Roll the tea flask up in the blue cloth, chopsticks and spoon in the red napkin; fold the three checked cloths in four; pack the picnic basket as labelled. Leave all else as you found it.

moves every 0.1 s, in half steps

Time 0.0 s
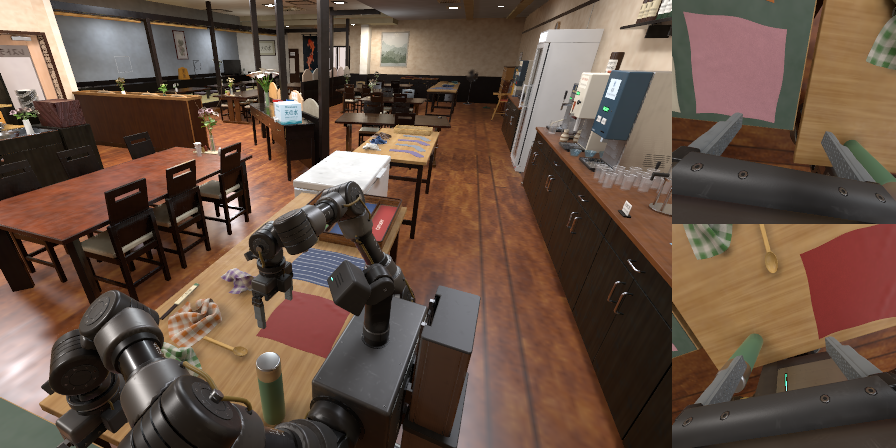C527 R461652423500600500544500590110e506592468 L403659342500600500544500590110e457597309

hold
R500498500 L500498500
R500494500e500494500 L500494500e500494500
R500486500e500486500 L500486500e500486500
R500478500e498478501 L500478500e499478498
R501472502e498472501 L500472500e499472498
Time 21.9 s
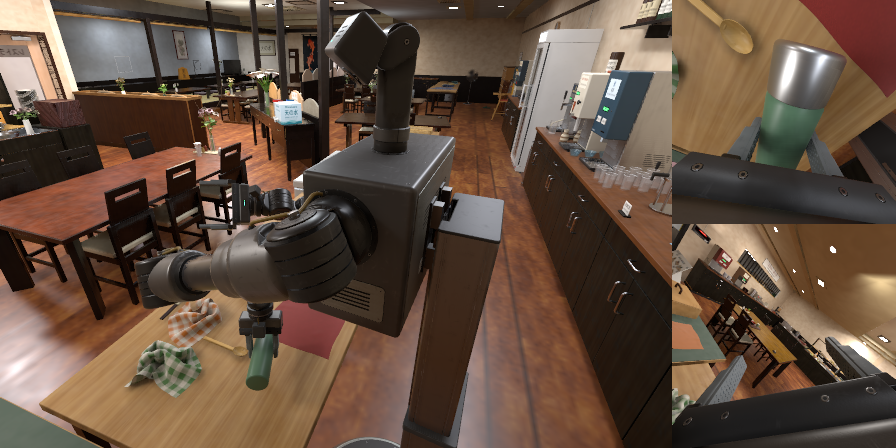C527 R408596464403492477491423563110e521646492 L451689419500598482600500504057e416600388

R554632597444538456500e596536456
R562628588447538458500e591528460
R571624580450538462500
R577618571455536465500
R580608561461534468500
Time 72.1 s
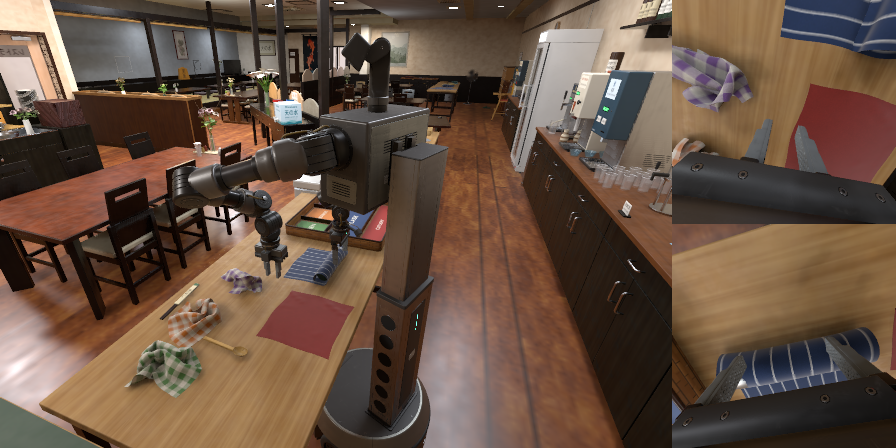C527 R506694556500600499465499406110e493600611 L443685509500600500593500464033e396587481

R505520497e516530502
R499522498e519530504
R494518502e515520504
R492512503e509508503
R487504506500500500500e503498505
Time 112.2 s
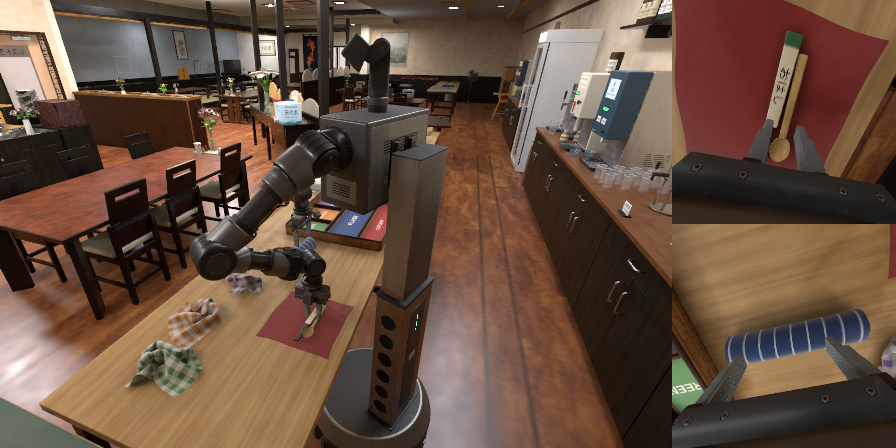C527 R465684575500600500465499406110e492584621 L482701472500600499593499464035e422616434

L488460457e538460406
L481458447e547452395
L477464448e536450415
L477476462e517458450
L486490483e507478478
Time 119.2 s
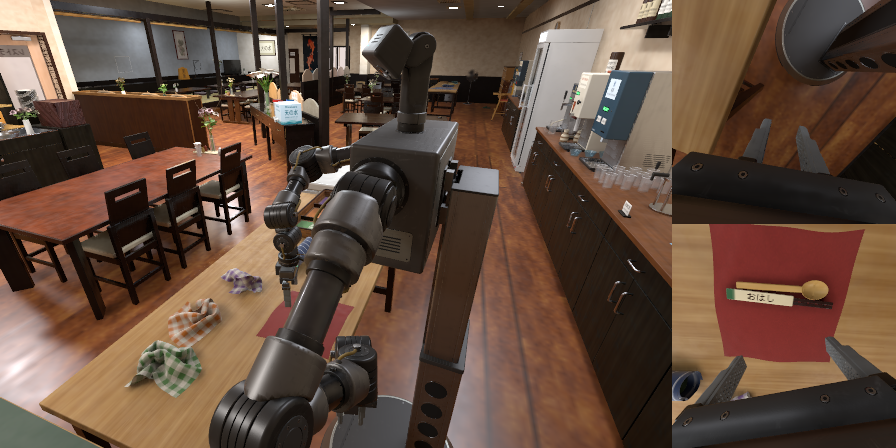C527 R463684479500600500495500400110e476584532 L511693374500600500600500494036e478605316

L498500501 B500500528
B500500520
R501500502 B500500511
R502500503 L499498503
hold
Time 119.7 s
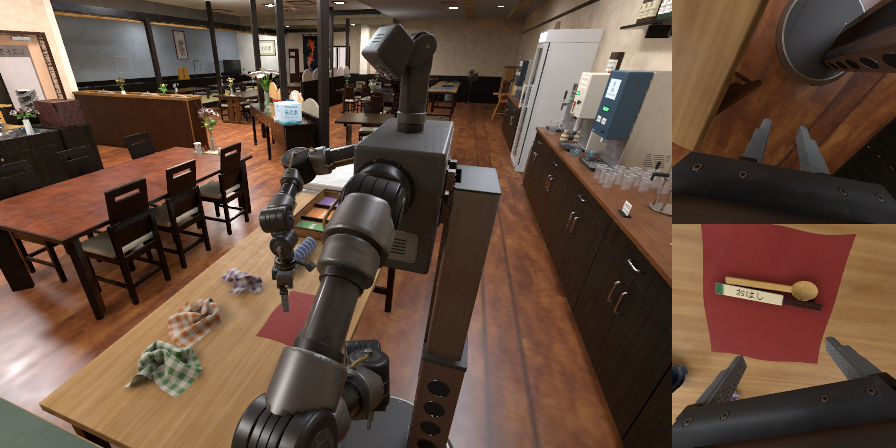C527 R461684474500600500500500400110e470584526 L514693372500600500600500500036e486604311

hold
hold
hold
R507502503500506500496 L497500507503502501500
R513502505500514500491 L494502516506506498500
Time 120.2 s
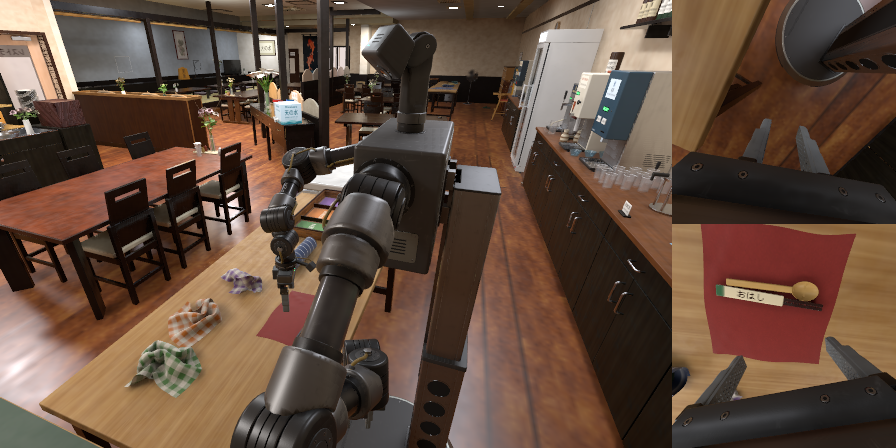C527 R462684474500600500499500400110e470585527 L514692373500600500600500499036e486604311

R523504509500524500500 L491502526509508496500
R527506511500530500496 L488504532511510495504
R530508511500534500500 L489504537512512497500
R531506510500534500495 L489504537512512497500
R533506509500534500500 L490504538512512497497
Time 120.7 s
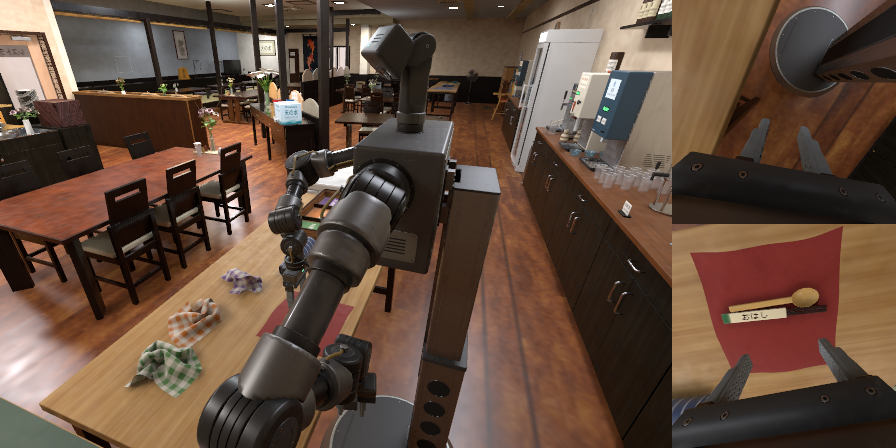C527 R468685477500600499473499404092e472589531 L510694381503599510599498490040e475603316

R531504510500534500496 L487504538511512495500
R531506510500534500500 L485504542511512495500
R531508510500532500496 L484502545512512497500
R531508513502532499500 L485502546512512497500
R532508512502534499495 L487502548509512496500e458510541
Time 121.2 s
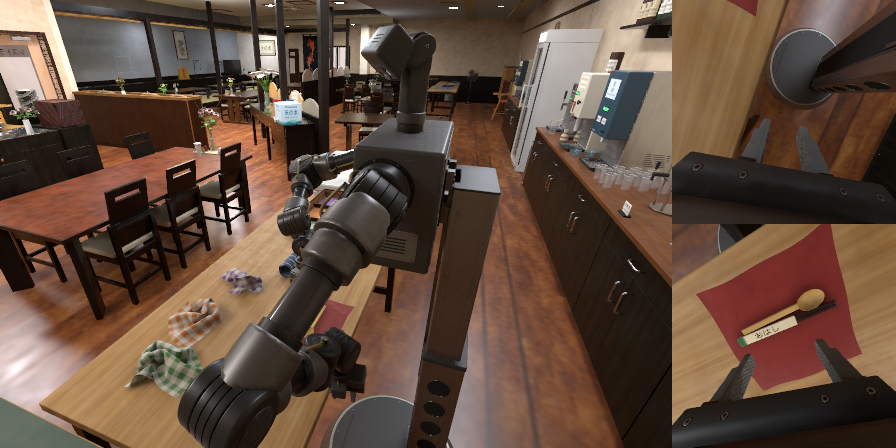C527 R477687480500600500443500418079e475593535 L506695393508598521597497478037e466605322

R534508511500534500500 L485504546508512497500e455510548
R532508512500534500496e505504511 L484504547508512497500e459512547
R532508512499534498500e503502508 L485504549506510498500e462514547
R530506511500534500495 L486504551504510499504e461516553
R530506511500534500500 L487502548504510499500e460514559
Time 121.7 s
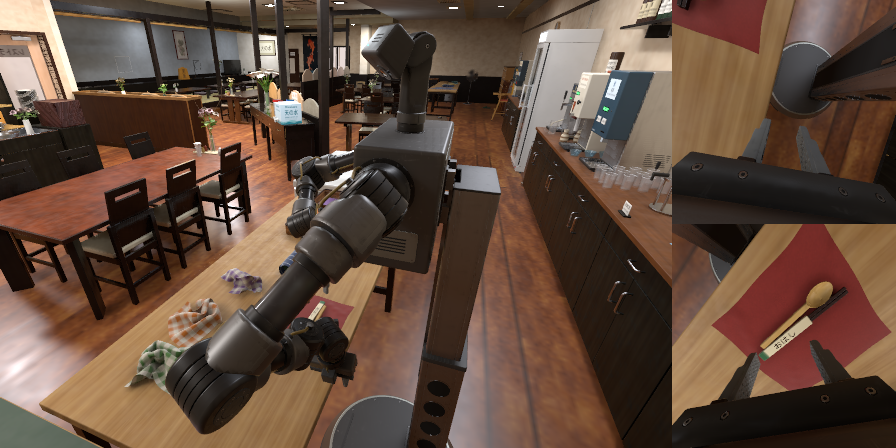C527 R484689483500600500422500437070e477596538 L502696404511596525595497469037e455608335

R531504513500532500496 L487500548503508501500e459510561
R531506513500532500500e506504508 L488500547501506502497
R531506513500534500496e499494503 L489500548498506501500
R531508510500534500500e499500503 L489502548498506501500
R531508510499534498495 L485502549497506502500
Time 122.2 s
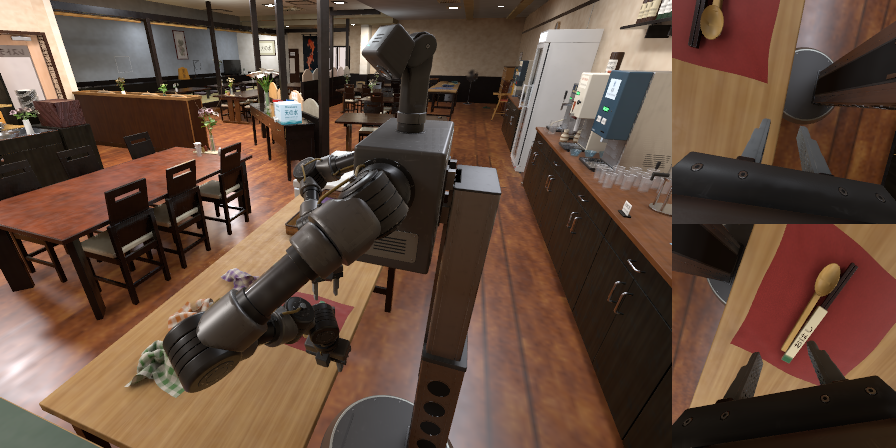C527 R493691486499600500406499466057e478597540 L499696417512596525593498463038e445611353

R532508512501532497500 L487502548494504502500
R531508513502532499496 L488502547492504503500
R532506512500534500500 L493500546491502504500
R531506510500534500495 L492500544492502506500
R532506512500534500500 L490498546490500507500
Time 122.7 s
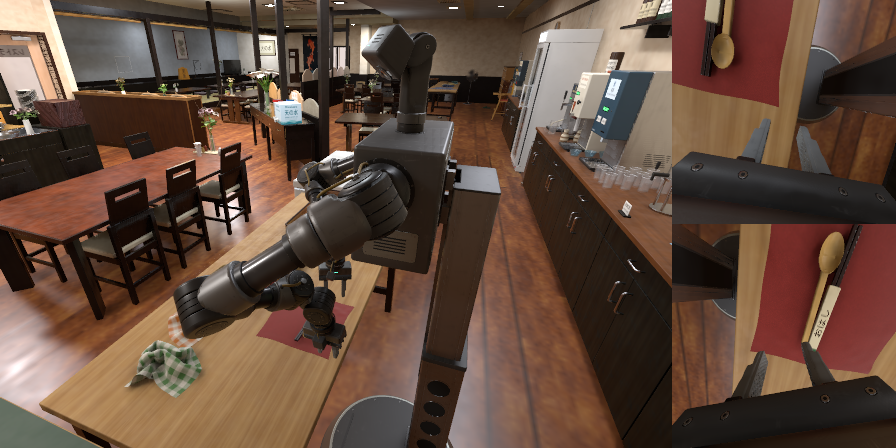C527 R501692489500600500400500495048e481602543 L496696429509598519592499461038e437611380

R532506512500534500496 L490498546487500506504
R531506510500534500500 L490498546486500507500
R530508511500534500495 L492500544484498508500
R530508511500532500500 L495498542484498508500
R530506509500532500500 L494496538484496508500
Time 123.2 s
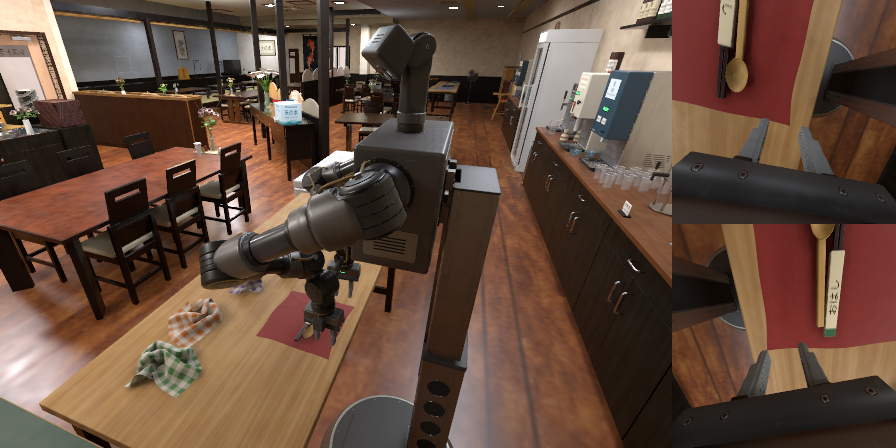C527 R509694492500600500403500525039e485607546 L493696441503600506592500462042e437607411

R524506508500526500500 L496498529487496506500
R519504506502520499500 L496498519491498504503
R509502503 L500498510494500502500
L499500503
R500500500500500500500 L500500500500500500494e500494507
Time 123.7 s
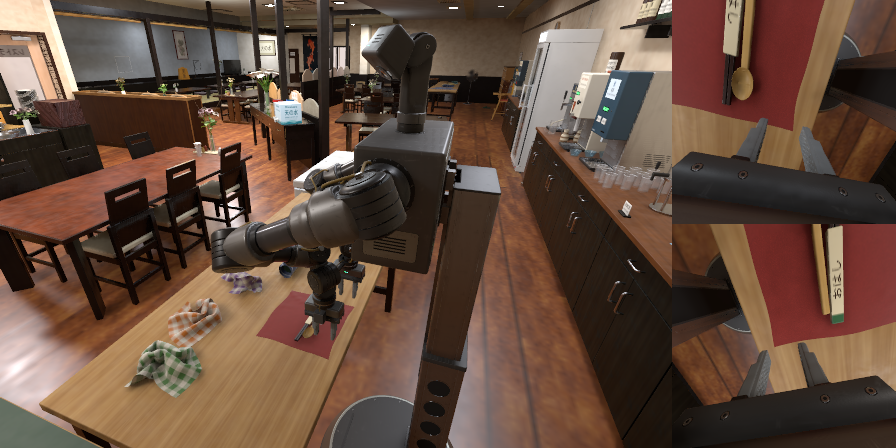C527 R512695493500600500407500537039e487609546 L493695444500600500593500463045e439605423

hold
R500500500
hold
hold
R500524493500500500497 L504524495500500500497
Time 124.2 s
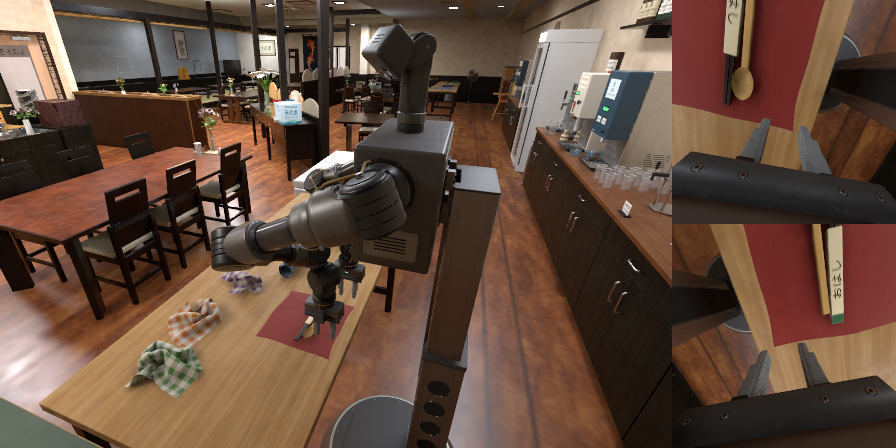C527 R512695493500600500407500537039e487609546 L493695445500600500593500463036e439604423

R501546487500500500493e519528497 L504548492500500500493
R502558484e523536494 L506560491
R500554486e521532495 L504552492e515544465
R502540492 L504536495e514540467
R501522497 L501520497e510526472
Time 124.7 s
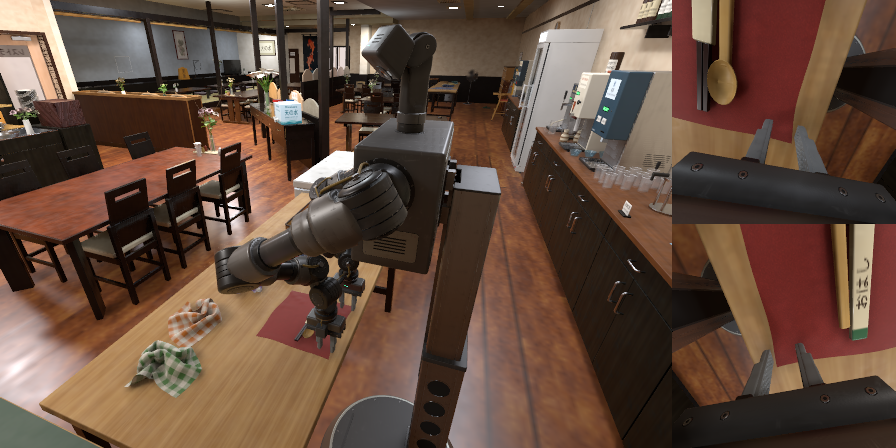C527 R512708490500600500407500537032e492617545 L494708443500600500593500463032e443614416

R500512500 L500512500e506516484
R501510502 L502510499
R501508502 L501510502
R500508500500500500495 L501508502500500500495
R498506501 L498506501
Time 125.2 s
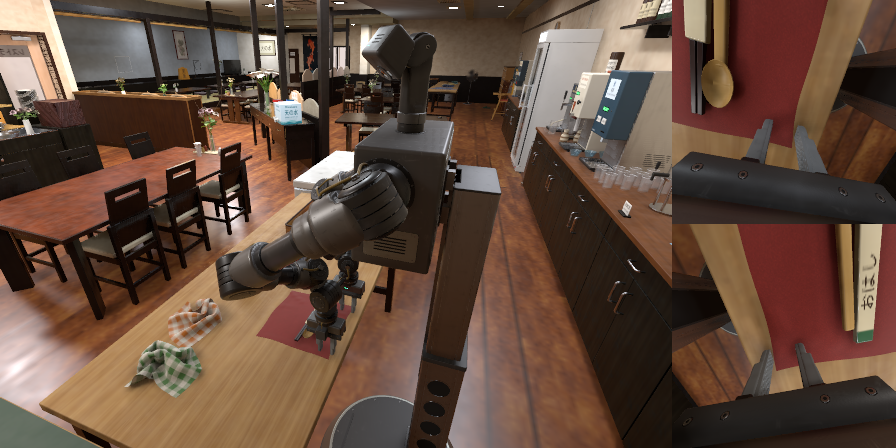C527 R512710491500600500407500537032e493618546 L494710443500600500593500463032e444617414

R497504502500500500490 L497504502500500500490
R495504503 L495504503
R494504502500500500495 L497504502499500498495
R494504502 L495504503
R495506503500500500496 L495504503500500500496
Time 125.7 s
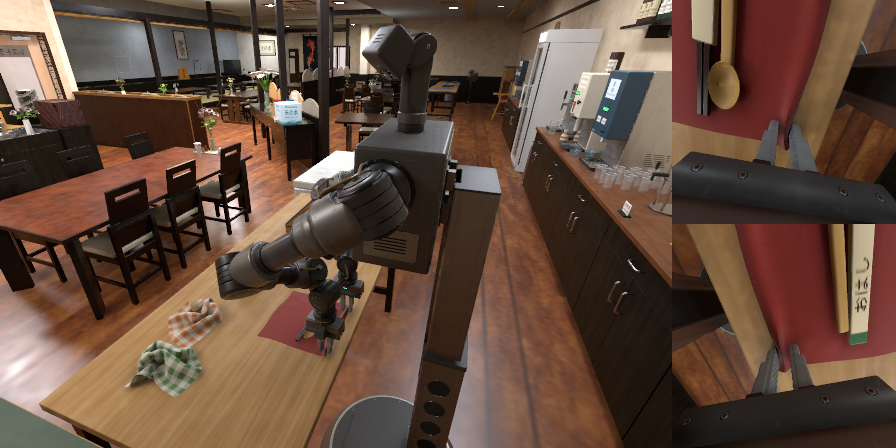C527 R511710491500600501407500537017e493618546 L493710443500600500593500463017e444616414

R493506504 L493506504
R495506503499500498496 L495506503502500499496
R493506504 L493506504
R495506503500500500497 L494506502499500498497
R492506503 L492506503
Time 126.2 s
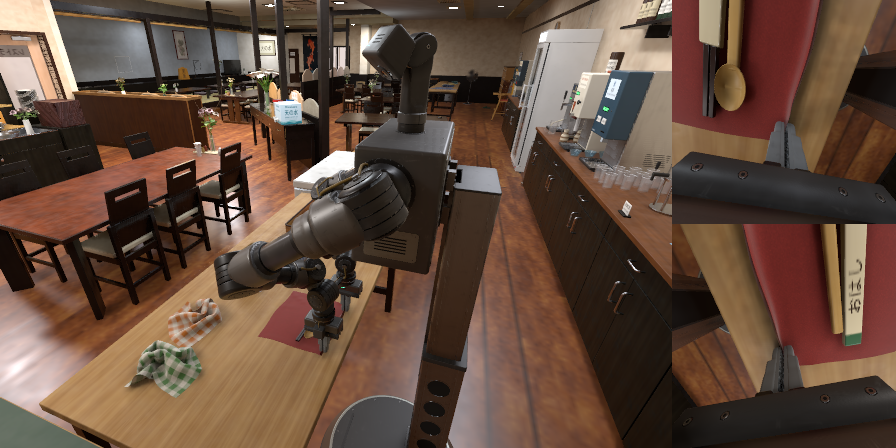C527 R510710491500600500407500537003e493617547 L492710444500600500593500463002e443616413

R494506502 L494506502500500500504
L494506502
R495506503 L496506501500500500495
hold
hold
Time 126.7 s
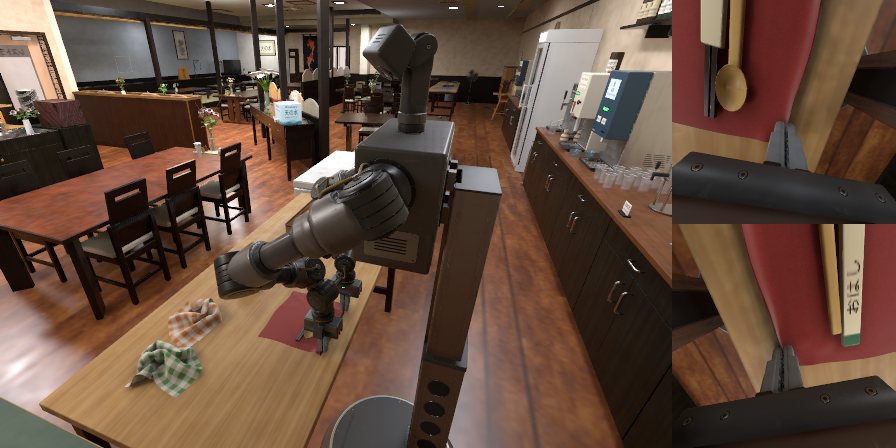C527 R510710491500600500407500537003e493617547 L492710444500600500593500463002e443616413

hold
hold
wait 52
R497496502 L494496502
R492486503 L494486502
R492474503499500498500 L492474503
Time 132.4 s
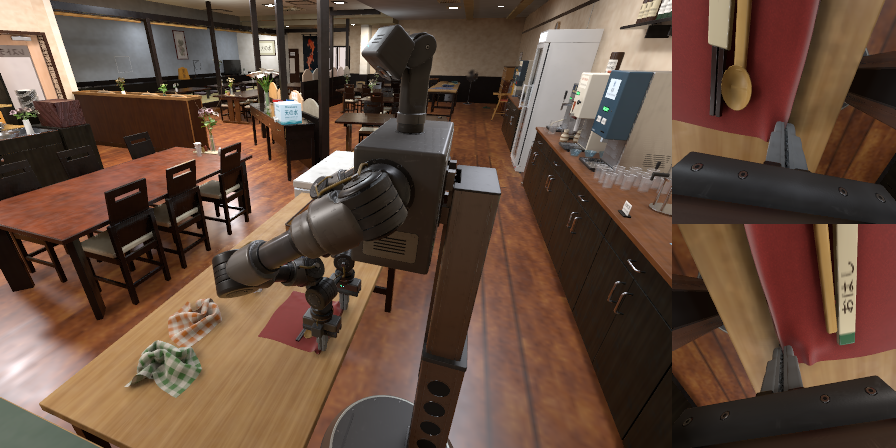C527 R509709492500600500407500537002e492616547 L491709444500600500593500463002e442615413

R492466503 L492468503499500498500
R491466504498500497500 L489466505498500497500
R489472505499500496500 L486470507499500496500
R486476507498500494500 L483476507498500494500
R483478507497500492500 L480478506497500492500
